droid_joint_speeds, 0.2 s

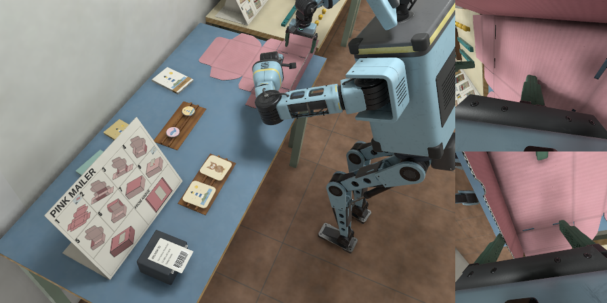R joints 127 31 -113 98 -83 72 -37, 511 -147 878, 0 0 -100, 98 21 0, 110. L joints 91 28 -83 91 -98 47 -112, 533 -7 815, 13 -64 -76, -16 74 -65, 0. Torso joints 406. Base. Camera -161 1326 2041, 38 -52 -77, -81 -59 0

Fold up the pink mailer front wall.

[-0.07, -0.12, 0.04, -0.30, 0.04, 0.03, -0.17, 0.00, 0.00, 0.00, 0.00, 0.00, 0.00, 0.00, 0.00, 1.00, 0.000, 0.000, 0.000, 0.00]
